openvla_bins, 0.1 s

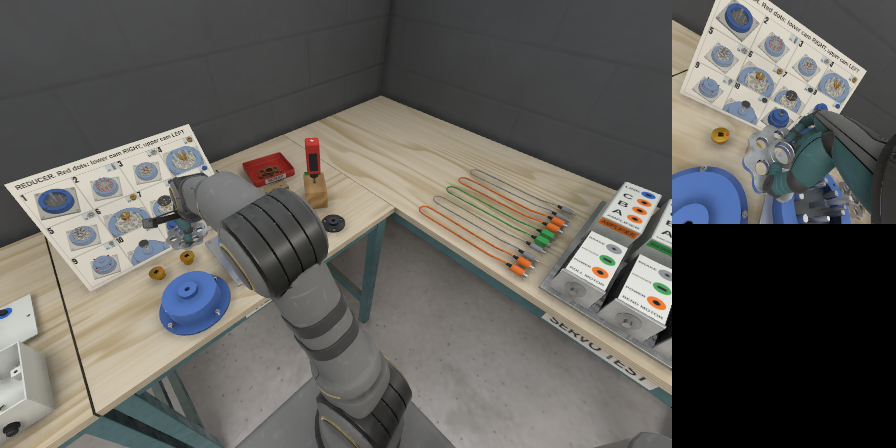R -359 24 702, -22 77 60, -49 -62 61, 20, tips 13 16 91, 14 62 92, 5 38 53. Base. Camera 670, 0 -70 -71

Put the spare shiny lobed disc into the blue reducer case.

142 119 135 128 125 125 17 128 128 128 128 128 128 128 128 128 128 128 128
